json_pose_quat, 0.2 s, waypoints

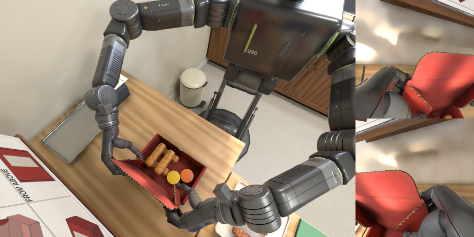R 618 -232 1026, 0 79 -61, 98 -14 -17, 36, tips 14 18 124, 21 69 125, 4 69 126, -12 69 122, -28 72 110. L 639 -80 1026, -22 -77 -60, -97 14 18, 37, tips 13 -18 124, 21 -69 126, 4 -70 125, -12 -69 122, -27 -73 110. Base. Camera 656 -51 1539, -42 -23 -88, -46 89 -1
{"right": {"position": [0.618, -0.232, 1.026], "rotation": [0.344, -0.701, -0.560, -0.276], "gripper": 0.036, "thumb": [0.014, 0.018, 0.124], "index": [0.021, 0.069, 0.125], "middle": [0.004, 0.069, 0.126], "ring": [-0.012, 0.069, 0.122], "little": [-0.028, 0.072, 0.110]}, "left": {"position": [0.639, -0.080, 1.026], "rotation": [0.384, 0.614, -0.651, 0.227], "gripper": 0.037, "thumb": [0.013, -0.018, 0.124], "index": [0.021, -0.069, 0.126], "middle": [0.004, -0.070, 0.125], "ring": [-0.012, -0.069, 0.122], "little": [-0.027, -0.073, 0.110]}, "base": [0.000, 0.000, 0.000]}

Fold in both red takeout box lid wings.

{"right": {"position": [0.617, -0.232, 1.026], "rotation": [0.343, -0.702, -0.560, -0.277], "gripper": 0.024, "thumb": [0.016, 0.029, 0.123], "index": [0.021, 0.065, 0.124], "middle": [0.004, 0.068, 0.125], "ring": [-0.012, 0.067, 0.121], "little": [-0.028, 0.067, 0.110]}, "left": {"position": [0.638, -0.080, 1.027], "rotation": [0.384, 0.614, -0.650, 0.229], "gripper": 0.009, "thumb": [0.018, -0.045, 0.118], "index": [0.020, -0.058, 0.123], "middle": [0.004, -0.065, 0.123], "ring": [-0.012, -0.066, 0.121], "little": [-0.027, -0.067, 0.110]}}
